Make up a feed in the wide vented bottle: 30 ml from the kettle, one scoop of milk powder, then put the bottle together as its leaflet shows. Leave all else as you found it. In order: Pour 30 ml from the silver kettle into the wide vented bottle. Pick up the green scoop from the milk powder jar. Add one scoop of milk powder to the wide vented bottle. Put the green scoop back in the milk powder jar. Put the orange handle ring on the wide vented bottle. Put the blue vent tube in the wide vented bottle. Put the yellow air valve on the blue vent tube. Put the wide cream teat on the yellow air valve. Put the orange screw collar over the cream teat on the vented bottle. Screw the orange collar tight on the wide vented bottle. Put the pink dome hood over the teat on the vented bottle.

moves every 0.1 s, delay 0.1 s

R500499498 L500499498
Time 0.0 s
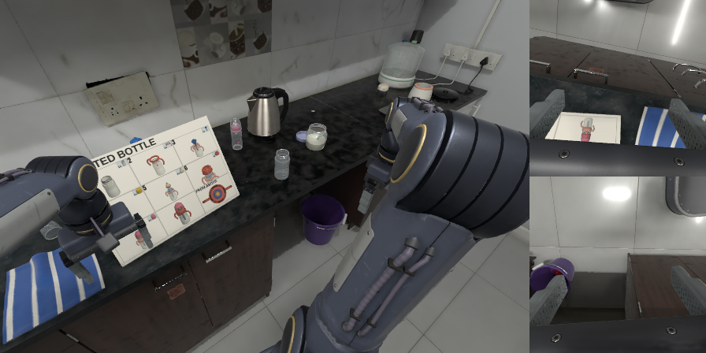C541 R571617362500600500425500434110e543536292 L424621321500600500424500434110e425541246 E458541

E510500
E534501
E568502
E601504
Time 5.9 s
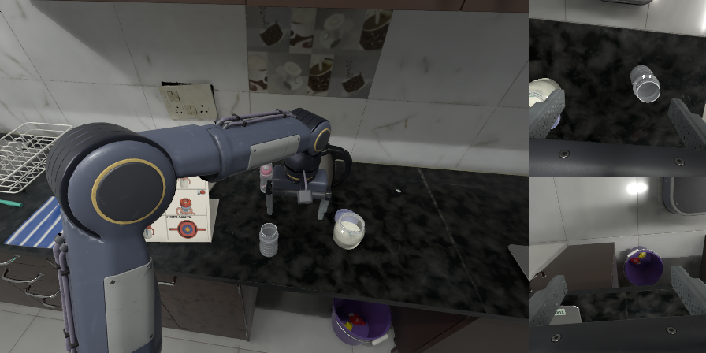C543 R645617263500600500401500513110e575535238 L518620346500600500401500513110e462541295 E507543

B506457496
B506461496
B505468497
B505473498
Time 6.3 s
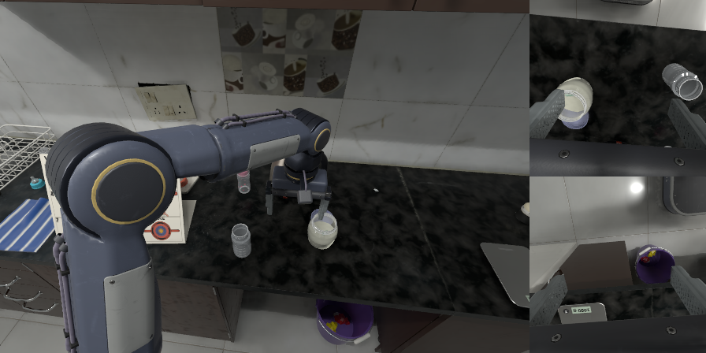C543 R645617263500600500401500513110e572535238 L518620346500600500401500513110e460541295 E507543

B504479498
B502486498
B501491499
hold
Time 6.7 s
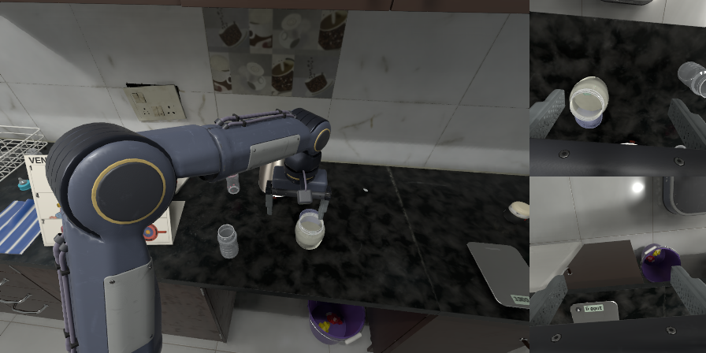C543 R645617263500600500401500513110e574535238 L518620346500600500401500513110e461541295 E507543

hold
hold
hold
L497500500501502500500
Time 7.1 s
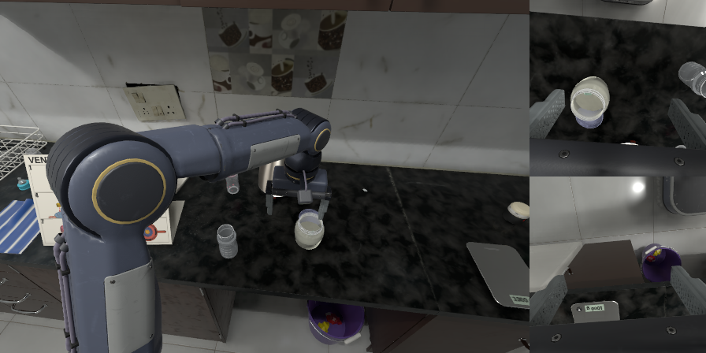C543 R646617263500600500401500513110e575535238 L518620346500600500401500513110e462541295 E507543

L493502503503505501500
L487503507505509502500
L482504510506513504500
L478505512508517505500
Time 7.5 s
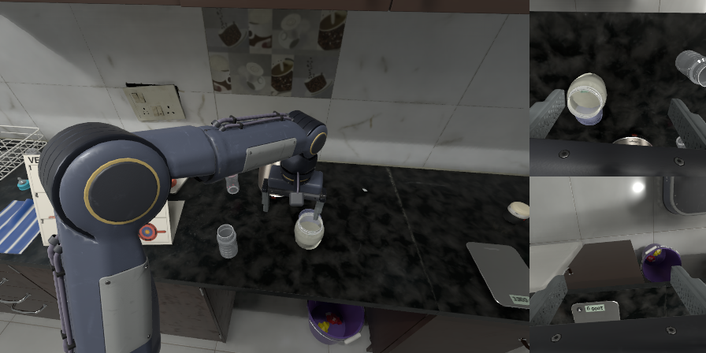C543 R646617263500600500401500513110e575535238 L513622349497600506403496525110e460540295 E507543

L474506514510521506500e485497497
L471506516511526508500e481497497
L469505516512530510500e481497495
L469504516513534512500e481496493
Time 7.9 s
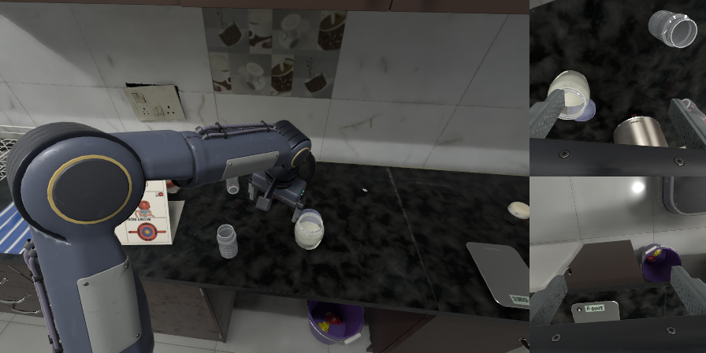C543 R646617263500600500401500513110e575535238 L502624357491597524421479557110e453539293 E507543

L470503515513539515500e479496491
L472502514513543518500e478497489
L475502511514546519500e477497487
L477504509514548519500e474497486
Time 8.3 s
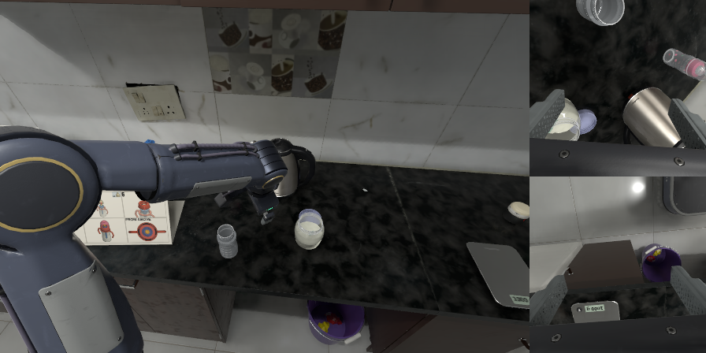C543 R646617263500600500401500513110e575535238 L491626363492587548476451584110e444537289 E507543

L479510506512540512500
L481516503508524499500
L482520502504508487500
L481521500500498479500
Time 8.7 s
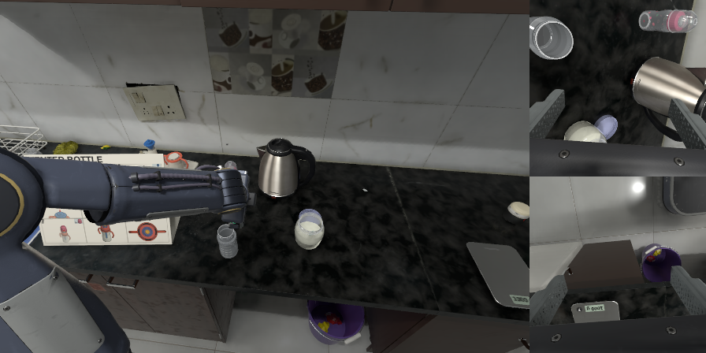C543 R646617263500600500401500513110e575535239 L483632366511579560509439579110e435537285 E507543

L481518498497492474500
L481515494496490472500
L482511491496490472500
L484507488496490472500e490501496
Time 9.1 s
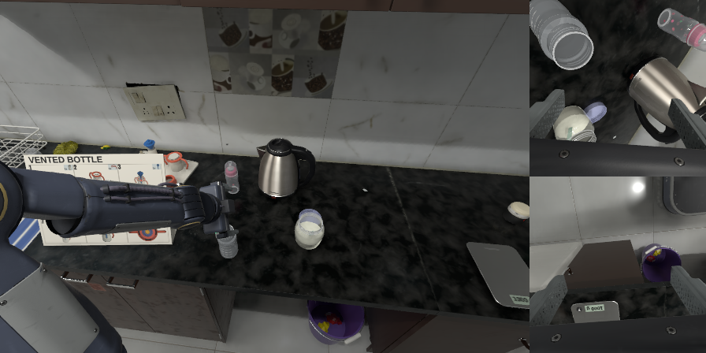C543 R646617263500600500401500513110e575535238 L476639364531575559481445581110e431538284 E507543

L485503486495490473500e493501496
L487500484495491474500e493501496
L488497484496491475500e492501496
L489494484496492476500e493501496
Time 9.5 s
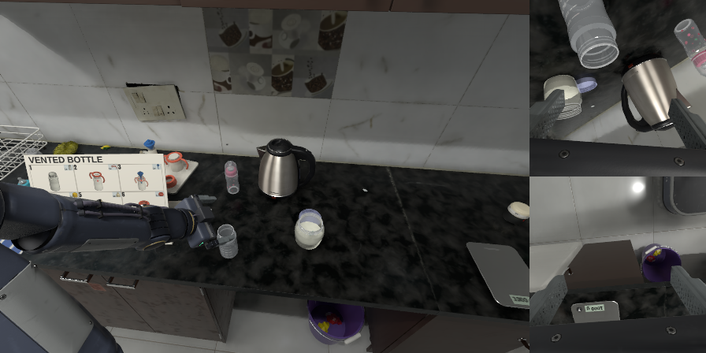C543 R646617263500600500401500513110e575535239 L469640358551561560448467579110e426538281 E507543

L490491484497493478500e494501496
L491490485498494480500e495501496
L492490486498495483500e496501497
L492491487498496485500e496501497
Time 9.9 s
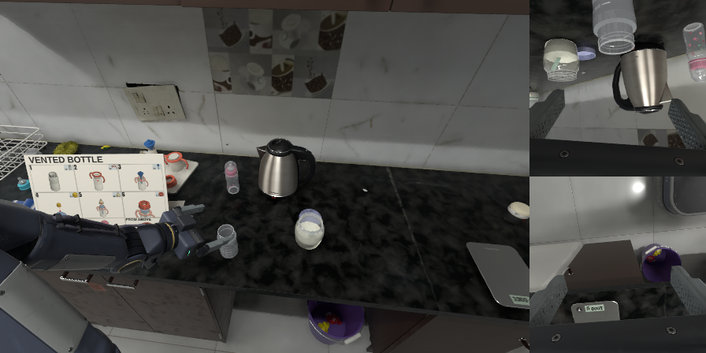C543 R646617263500600500401500513110e575535239 L466636352562547563434488574110e424539279 E507543

L493491489499497488500e497500497
L495493491500498491500
L497494493500499494500
L497496496500499496500
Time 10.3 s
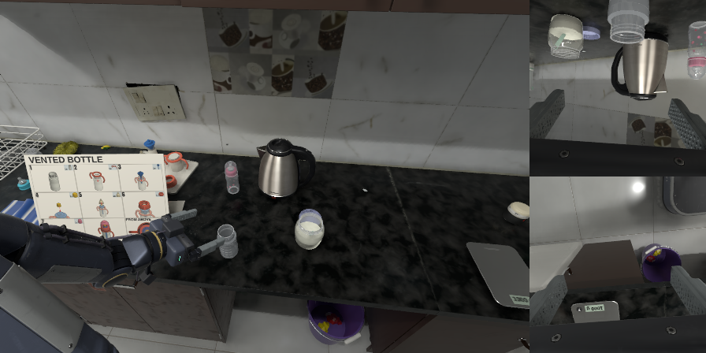C543 R646617263500600500401500513110e575535239 L463633348566539565430499572110e423539278 E507543

hold
hold
L500513501500500500469
L500527502
